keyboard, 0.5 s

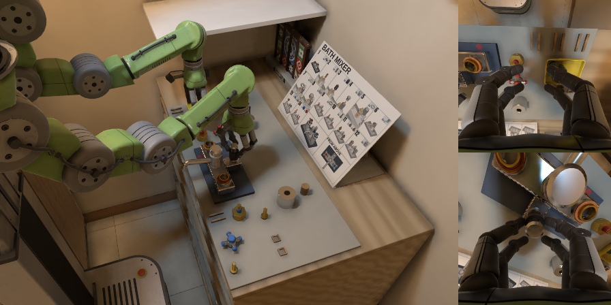R 25 804 795, 0 100 0, -79 0 61, 29, tips 19 -22 147, 18 23 147, -18 19 147, -18 -19 146. L -113 771 973, 0 100 0, -33 0 95, 37, tips 19 26 147, 18 -26 146, -18 -26 147, -18 26 147. Base. Camera 896, 0 72 69, 100 0 0

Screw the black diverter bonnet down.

R> a2 w1 q7 x19 thumb 0 10 -5 index 0 -14 -5 middle 0 -13 -6 ring 0 13 -6
